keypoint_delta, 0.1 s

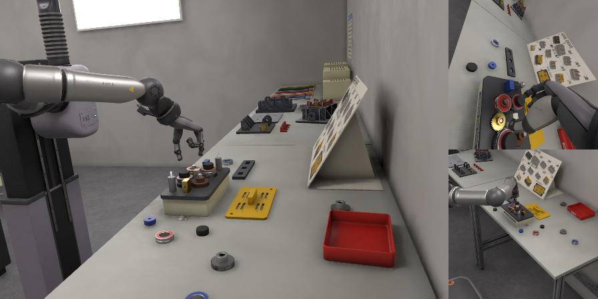R -110 258 957, -1 100 -1, 87 1 49, 31, tips 12 9 105, 13 69 105, 5 36 62, -8 34 55. Base. Camera 380, -2 25 97, 100 8 0

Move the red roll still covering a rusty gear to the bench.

R504519519496500501506499502t500500500m500500500r500500500 B500500500
